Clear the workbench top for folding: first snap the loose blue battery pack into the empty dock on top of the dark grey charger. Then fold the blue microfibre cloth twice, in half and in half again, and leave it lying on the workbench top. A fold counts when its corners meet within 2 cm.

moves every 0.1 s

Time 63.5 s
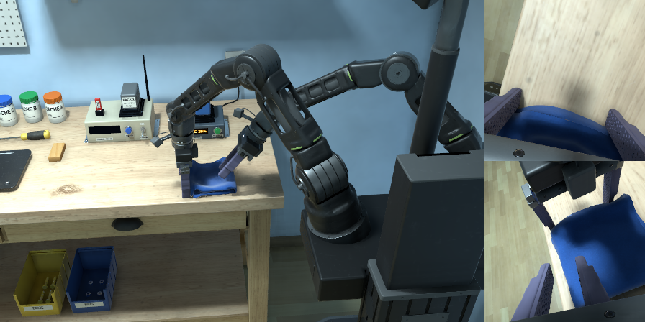C534 R479730563438578494498506600027e596640549 L449748573497600500482500598110e506629533

R491520495509491500500
R494522497505495501500
R496522498502498501500
R497518499
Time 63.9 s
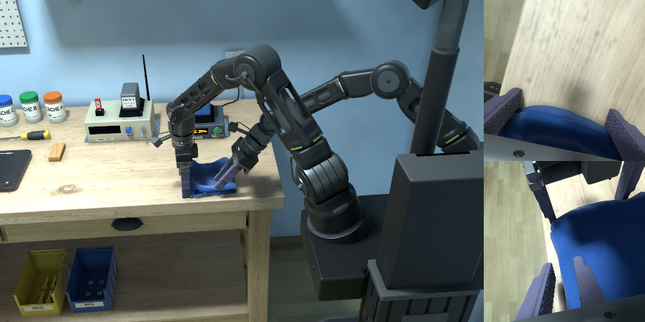C534 R476740562439579494491500600026e591646550 L449748573497600500482500598110e506629533

R498514499501500500500
R500508499
R501502499
hold
R501499499500500500474
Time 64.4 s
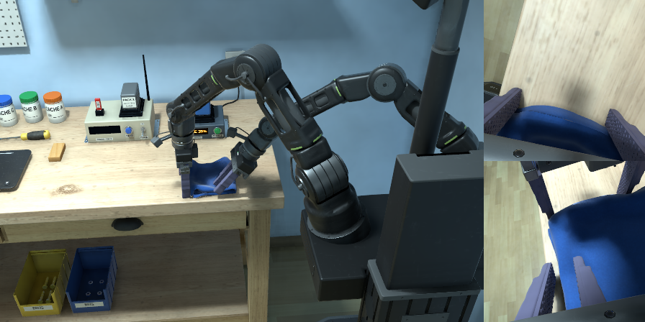C534 R475743562439579495491499600026e590648550 L449748573497600500482500598110e506629533

hold
hold
hold
hold
hold
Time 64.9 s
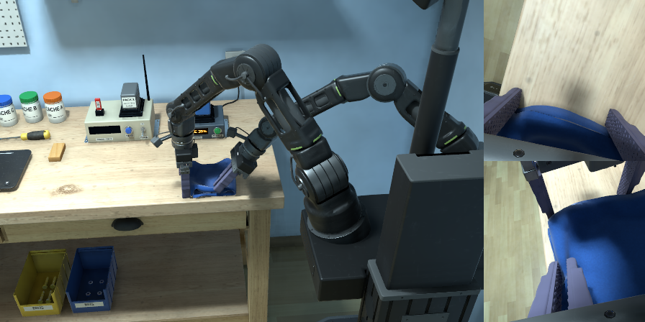C534 R475743562439579495491499600006e590648550 L449748573497600500482500598110e506629533

hold
hold
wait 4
R505496500500503500500
R509494502500507500500
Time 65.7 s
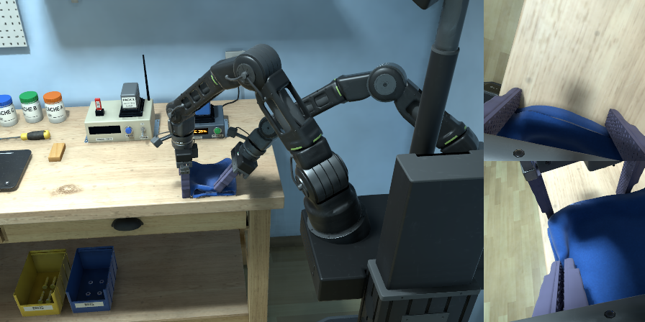C534 R476743562439579496493499600004e590647549 L449748573497600500482500598110e506629533

R513495502500509501500
R515498502500509500500
R513499502500508500500
R510500501500506500500
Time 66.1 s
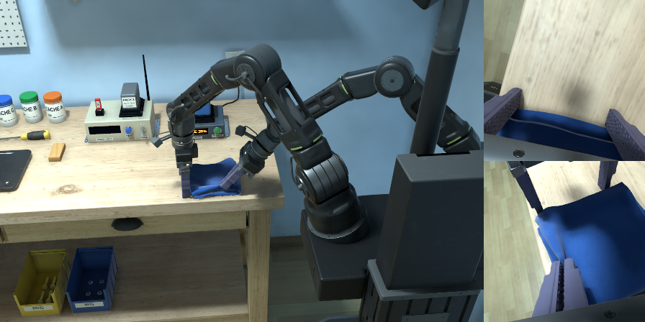C534 R481742563438578504505499600004e592641545 L449748573497600500482500598110e506629533

hold
hold
hold
hold
R501499499500501500526
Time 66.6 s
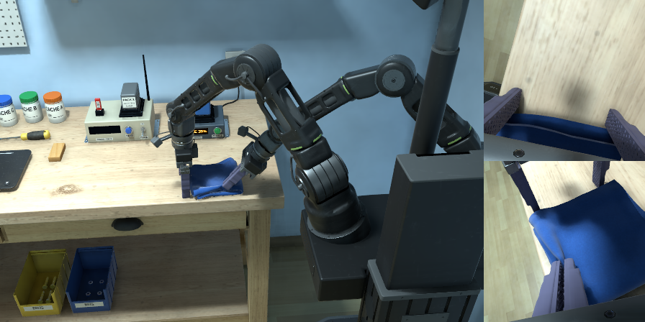C534 R482742563438578505508499600004e592640543 L449748573497600500482500598110e506629533

hold
hold
hold
hold
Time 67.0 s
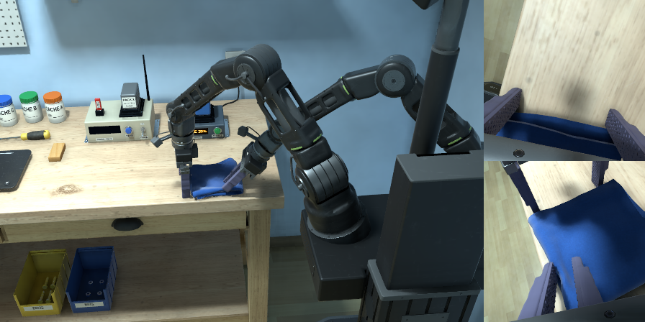C534 R482742563438579506509500600027e592640543 L449748573497600500482500598110e506629533

hold
hold
hold
R502495498 L497497499
R503487495 L489494500
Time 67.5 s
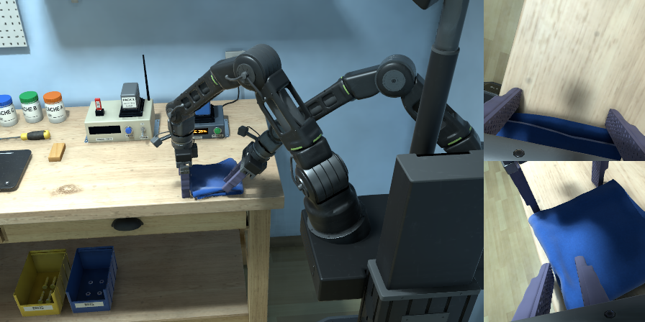C534 R482742563438579506509500600030e593639543 L449748573497600500482500598110e506629533

R507479494500500500505 L485488505500502500486
R514471495 L486480514500504500500
R521466500500500500510 L489478525500504501469
R526464504 L493481536500503501500
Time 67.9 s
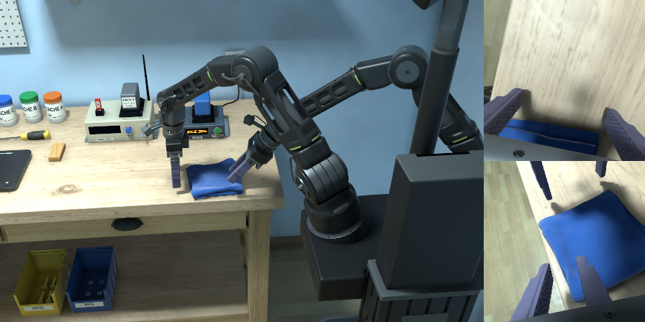C534 R488729562438578506509499600037e600631540 L442741579496600500486500599102e504631536

R528467507500499500506 L496488542500502500461
R525472508 L498495543
R519480506500500499500 L499499540500500500469
R513487504 L500499534
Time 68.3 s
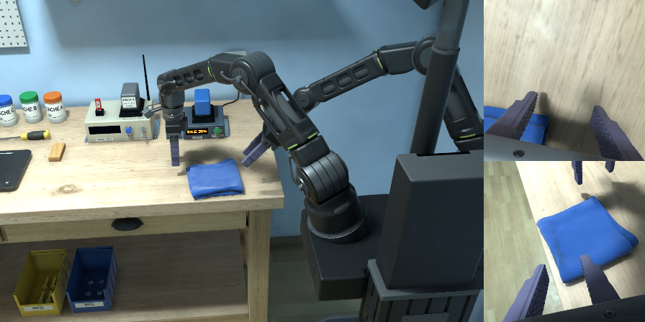C534 R498717565438578506508499600043e612624540 L440738598497600499488501599066e503640547

R508493502 L500499524501500501484
R504497500 L501499515
R502499499500500500504 L501499507
L501499502
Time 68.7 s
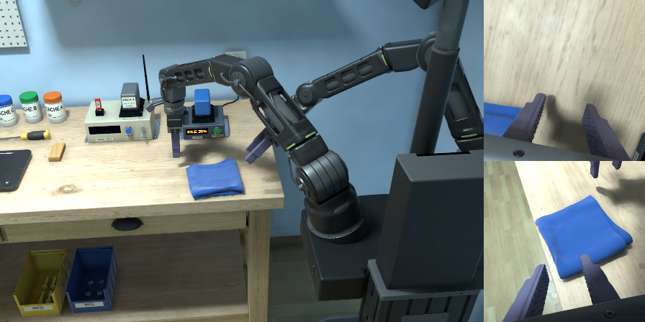C534 R500716566438579506508499600043e614623540 L440738606496600499488500599050e502644552

hold
hold
R501499499500500500504
R501499499500500500497
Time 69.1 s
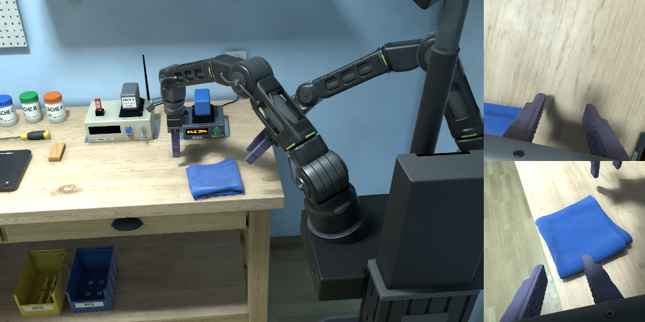C534 R500716566438579506508499600047e614623540 L440738606496600500488500599050e502644552

hold
hold
hold
L497492493500501502504
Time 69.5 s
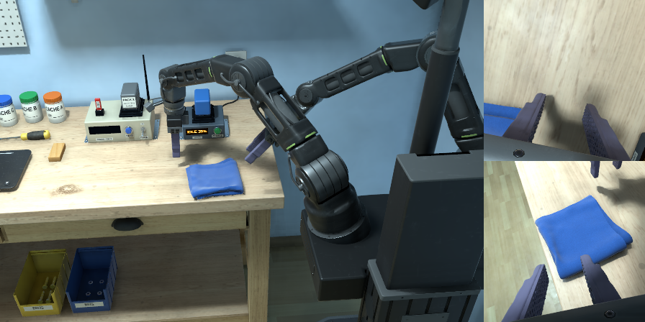C534 R500716566438579506508499600044e614623540 L440738606496600499488500599050e502644552

L492485486500501504500
L486476479500502506500
R501499499 L481469473499502508508
L479466469499502509500
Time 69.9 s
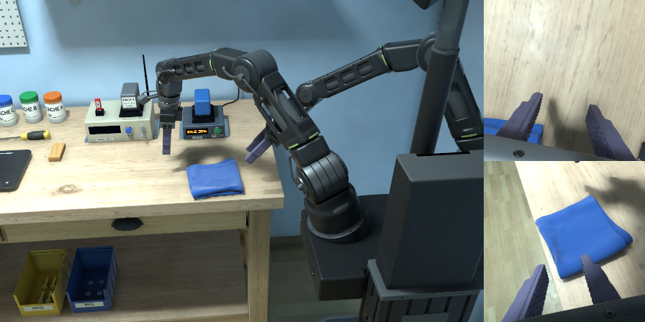C534 R500716566438579506508499600044e614623540 L432727596486599499491499600058e504637545

L479466469499503510500
L482469472499503509500
L486475478499502507500
L491484486499501504500
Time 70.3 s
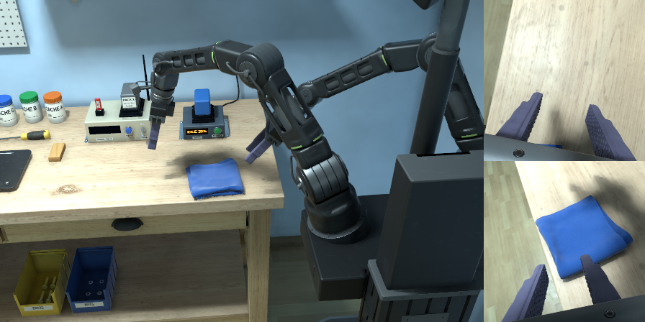C534 R500716566438579506508499600044e614623540 L425715585474597499495500600058e507629535

L495491492499500502504
L499495496500500501500
hold
L501499499
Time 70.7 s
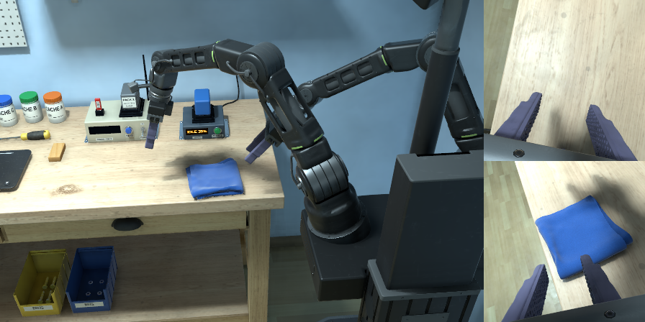C534 R500716566438579506508499600044e614623540 L424714584473596499495500600060e508628534

hold
hold
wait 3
L501498499500500501503
hold
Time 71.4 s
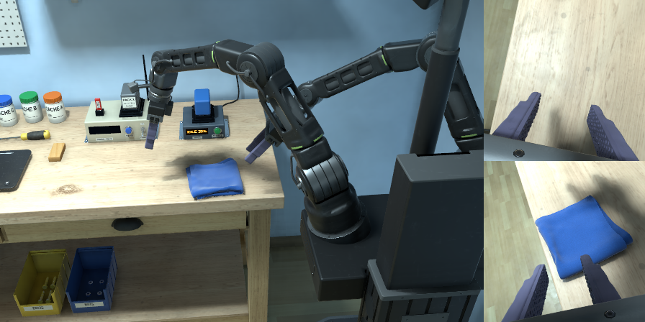C534 R500716566438579506508499600044e614623540 L424714584473596499495500600062e508628534

hold
L501499499500500500494
hold
hold
L502499499500500500504
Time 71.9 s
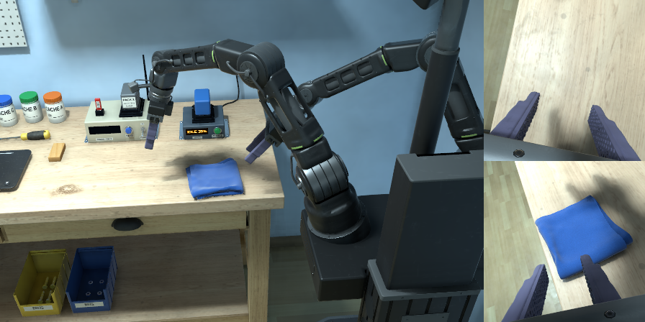C534 R500716566438579506508499600044e614623540 L424714584472596499495500600065e508628534

hold
hold
hold
